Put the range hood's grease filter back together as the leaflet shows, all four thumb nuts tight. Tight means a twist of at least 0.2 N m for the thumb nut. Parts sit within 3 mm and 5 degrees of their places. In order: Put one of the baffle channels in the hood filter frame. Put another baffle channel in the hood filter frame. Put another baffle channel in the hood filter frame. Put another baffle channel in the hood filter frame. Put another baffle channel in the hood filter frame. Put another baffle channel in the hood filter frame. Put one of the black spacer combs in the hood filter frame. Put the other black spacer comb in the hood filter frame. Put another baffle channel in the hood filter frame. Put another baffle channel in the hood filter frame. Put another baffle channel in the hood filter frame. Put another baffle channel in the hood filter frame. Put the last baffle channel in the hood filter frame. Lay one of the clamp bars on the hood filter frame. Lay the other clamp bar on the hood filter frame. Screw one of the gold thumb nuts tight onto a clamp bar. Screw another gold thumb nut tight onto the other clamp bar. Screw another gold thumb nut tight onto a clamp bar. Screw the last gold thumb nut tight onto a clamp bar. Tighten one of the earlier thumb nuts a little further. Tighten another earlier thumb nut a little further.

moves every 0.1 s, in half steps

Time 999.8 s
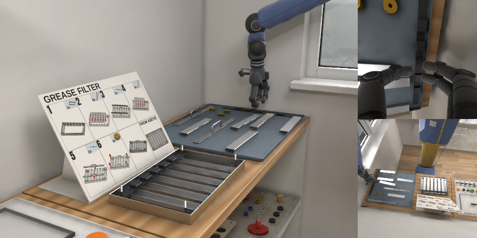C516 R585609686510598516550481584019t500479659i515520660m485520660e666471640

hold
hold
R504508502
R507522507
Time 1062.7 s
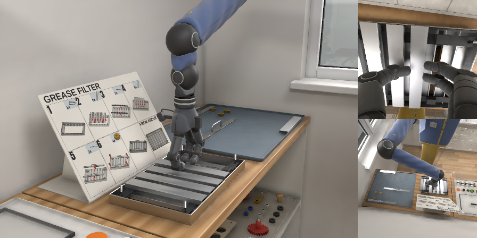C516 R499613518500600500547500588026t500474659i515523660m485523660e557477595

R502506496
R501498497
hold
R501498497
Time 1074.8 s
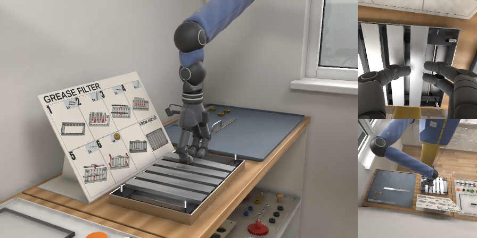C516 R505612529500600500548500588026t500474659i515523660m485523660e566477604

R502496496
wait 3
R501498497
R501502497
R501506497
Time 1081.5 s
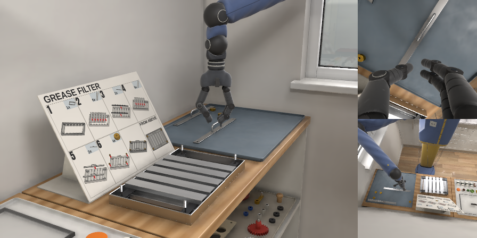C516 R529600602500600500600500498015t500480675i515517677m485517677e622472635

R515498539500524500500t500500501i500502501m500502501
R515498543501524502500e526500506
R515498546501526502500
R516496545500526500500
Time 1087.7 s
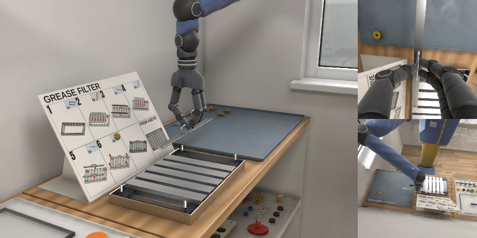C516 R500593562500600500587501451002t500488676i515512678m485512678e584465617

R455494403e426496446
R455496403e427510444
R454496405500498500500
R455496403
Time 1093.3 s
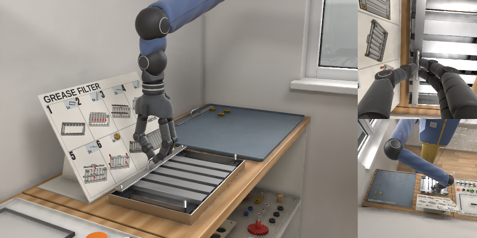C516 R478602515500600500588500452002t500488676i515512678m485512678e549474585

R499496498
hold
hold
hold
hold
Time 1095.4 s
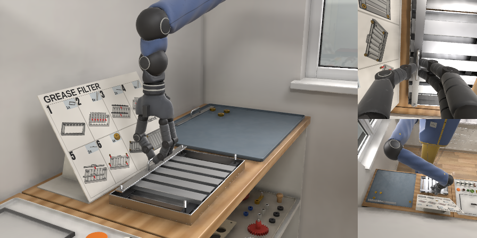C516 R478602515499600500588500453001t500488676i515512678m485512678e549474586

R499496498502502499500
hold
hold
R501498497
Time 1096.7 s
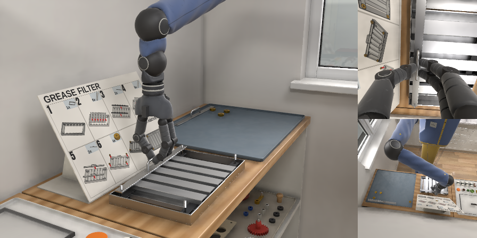C516 R478603516500600500588500452001t500488676i515512678m485512678e549474585

R501504497
R501504497
R501504497
R501496497
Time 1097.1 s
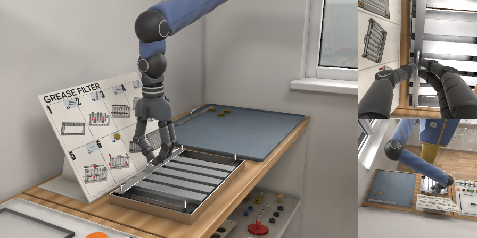C516 R478604516500600500588500452001t500488676i515512678m485512678e549475585

hold
hold
hold
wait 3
R502500496
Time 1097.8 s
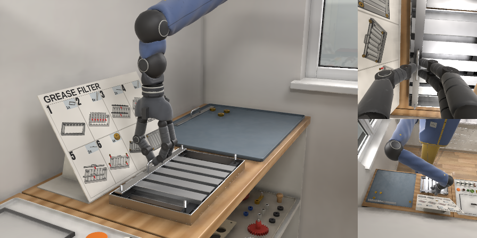C516 R478604516500600500588500452001t500488676i515512678m485512678e549475585

R502502496
R501496497
hold
hold
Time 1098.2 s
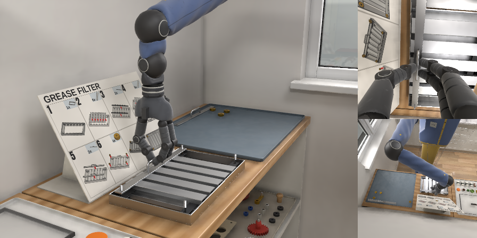C516 R478604515500600500588500452001t500488676i515512678m485512678e549475585

hold
hold
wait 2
R501498497
R501502497
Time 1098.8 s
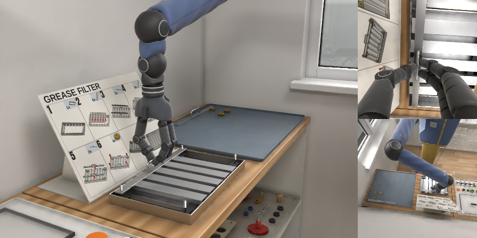C516 R478604516500600500588500452001t500488676i515512678m485512678e549475585

R502504496
R503506498
R501496497
Rm500489496
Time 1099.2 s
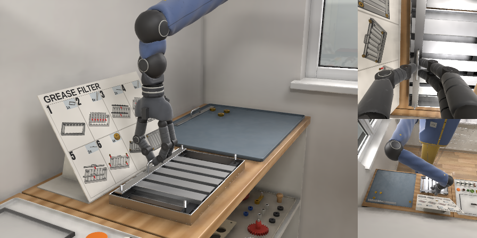C516 R477604515500600500588500452001t500488676i515512678m485512678e549475585

hold
hold
hold
hold
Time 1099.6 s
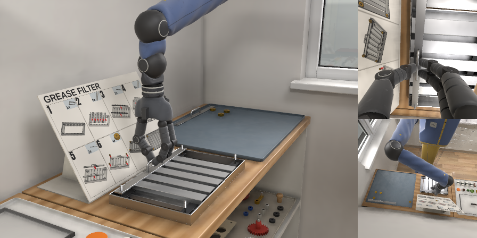C516 R478604515500600500588500452001t500488676i515512677m485512678e549475585

R503498498t500508497i500493498m500494498
Rt500501500i500499500m500499500
R501498497t500499500i500501500m500501500
Rt500497500i500503500m500503500
R501500497t500496499i500504499m500504499
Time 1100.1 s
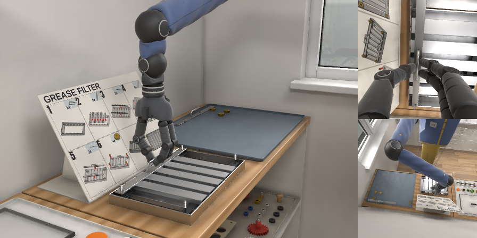C516 R478604515500600500588500452006t500485677i515514678m485514678e549475585

Rt500494500i500506500m500506500
hold
hold
R505488504i500501500m500501500
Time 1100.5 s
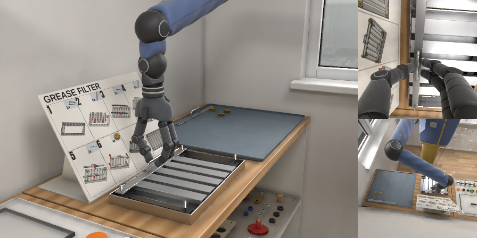C516 R478604515500600500588500452017t500480677i515519678m485519678e549476585

R513470515
R528466537
R546474563
R556486581501500502500
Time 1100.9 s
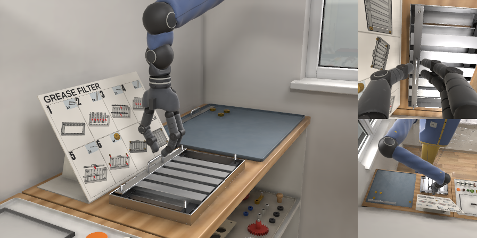C516 R482599522500600500588500452017t500480677i515519678m485519678e556472594

R556492585e567490568
R558496587501500502500e574488568
R556498585501500502500e577488566
R556500585501500502500
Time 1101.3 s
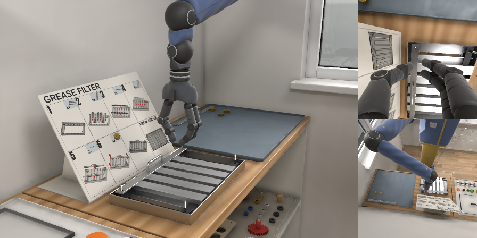C516 R496598544497600501588503452017t500480677i515519678m485519678e572469609

R551494588502502503500
R549498592
R546498595503500501500e579496550
R540498594504500502500e573492542
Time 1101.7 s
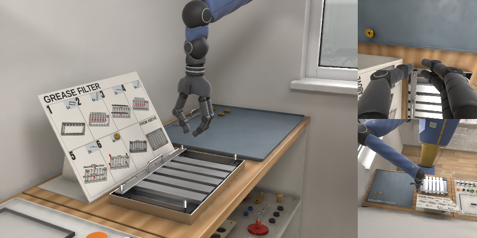C516 R506598562495600501587505451017t500480677i515519678m485519678e590467621

R537498596e577496541
R534498595502500503500e577500537
R529496599503502505500e577498534
R529496599e575502531
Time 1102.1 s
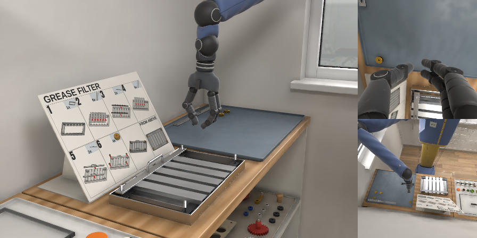C516 R515598587492600504587508451017t500480677i515519678m485519678e608466630

R529496599502500503500e569502525
R527498598503500505500
R528498600
R527496598504500502500
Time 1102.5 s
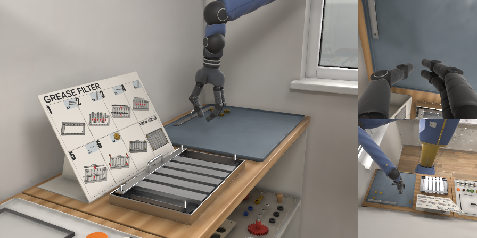C516 R521598610490599505587511451017t500480677i515519678m485519678e623466635

R522496599505502504500e553504514
R519498601503502505500e550502512
R517496602e540502509
R512494601503500505500e532508507
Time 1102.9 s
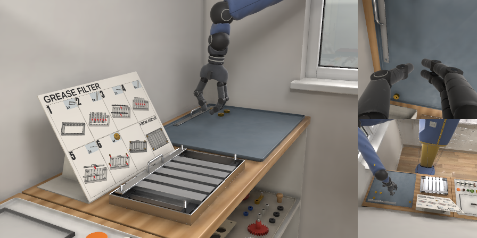C516 R525598633488599506586514451017t500480677i515519678m485519678e634466638

R509496601e523510506
R506496600504500502500e514506503
R503498603504502502500e506508501
R500496605503502505500e498514501
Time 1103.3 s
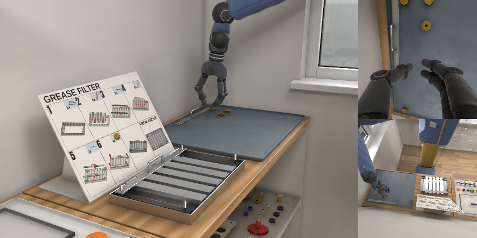C516 R526598657486599508586516451017t500480677i515519678m485519678e638467638

R500494602e493512500
R502496601e484514499
R499498598504500502500e473516497
R498500589e469514494
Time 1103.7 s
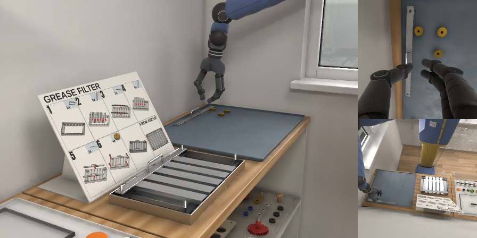C516 R526598680484598508585518451017t500480677i515519678m485519678e635469638

R499502576
R499504554
R500510532
R501510512
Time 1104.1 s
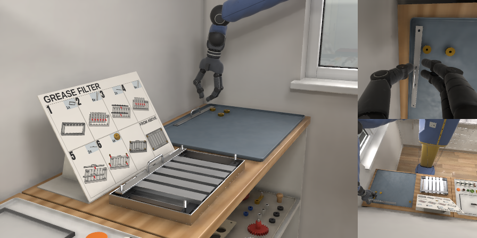C516 R526600693484598509585519451017t500480677i515519678m485519678e630471637

R501502502
hold
hold
hold
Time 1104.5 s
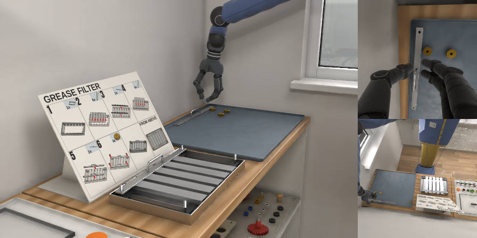C516 R526601694483598509585519451017t500480677i515519678m485519678e630472637

R490498482
R478500469500502500500
R469504458e472506495
R465508453e469508494
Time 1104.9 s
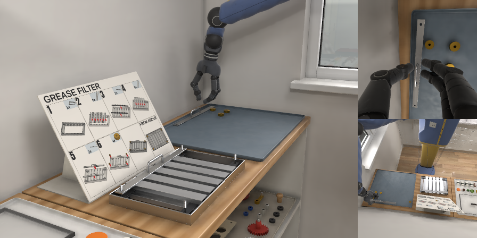C516 R522602689484598510585519450017t500480677i515519678m485519678e628472637

R466514451e465512492
R469520456e464522491
R476522468
R484524480
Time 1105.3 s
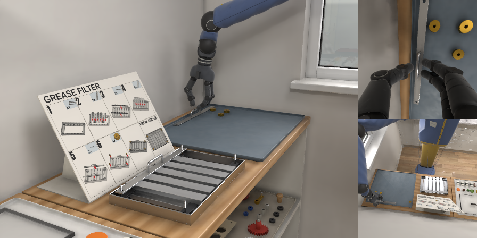C516 R515607680484598510585519450017t500480677i515519678m485519678e622474635

R492518488
R497510495
R501504497
hold
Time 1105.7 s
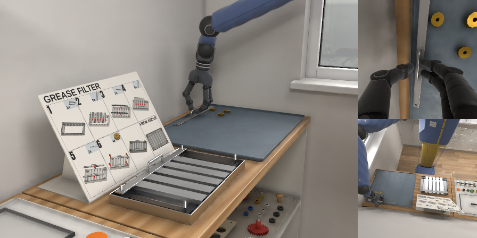C516 R514610679484598509585519450017t500480677i515519678m485519678e620476635

hold
R501496497
Rt500504500i500496500m500496500
Rt500505500i500495500m500495500
Rt500505500m500495500
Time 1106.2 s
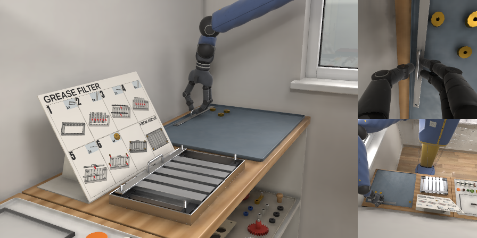C516 R514610679484598510585519450012t500482677i515516678m485517678e620476635

Rt500505500i500495500m500495500
Rt500505500i500495500m500495500
Rt500505500i500499500m500498500
Rt500503499i500498499m500497499
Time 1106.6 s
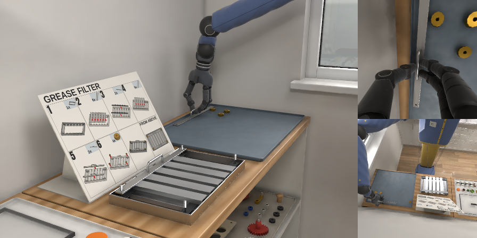C516 R514610679484598510585519450004t500487677i515514678m485513679e620476635

Rt500509496i500493497m500492497
Rt500515492i500487494m500487494
Rt500516492i500486494m500486494
R501490497t500517492i500486494m500486494
R502468496t500516492
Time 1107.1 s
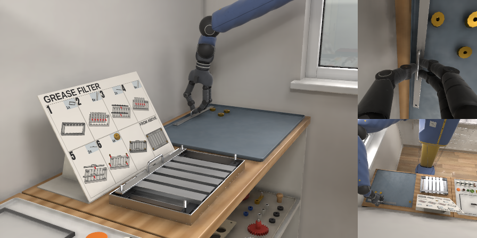C516 R514610679484598509585519450001t500488676i515513678m485512678e620476635

R502442492
R501426466
R501422438
R503440413e518466502
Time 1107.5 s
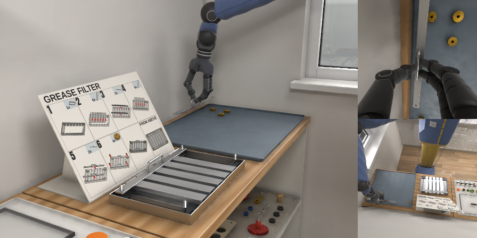C516 R514597672483598510585520450001t500488676i515513678m485512678e626469636

R504464397
R501484390
R501492390
R503496388
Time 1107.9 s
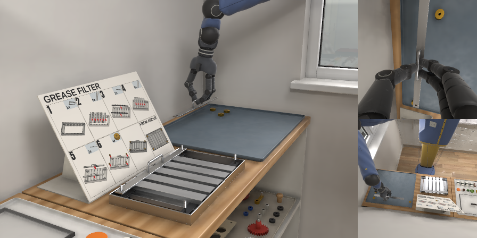C516 R514593647483598510585520450001t500489676i515513678m485512678e629465636

R503494388500498500500e492500498
R505496387e485494496
R503496388
R504496386
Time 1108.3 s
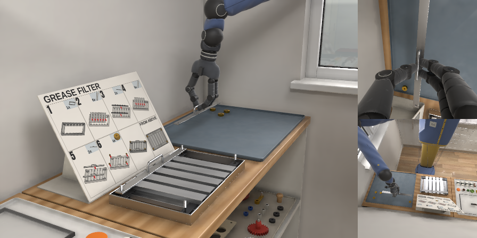C516 R515593622483598511585520451001t500489676i515513678m485512678e627464636

R503496388
R503496388497498499500e467502491
R503496388e460502488
R503494388500498500500e456502486
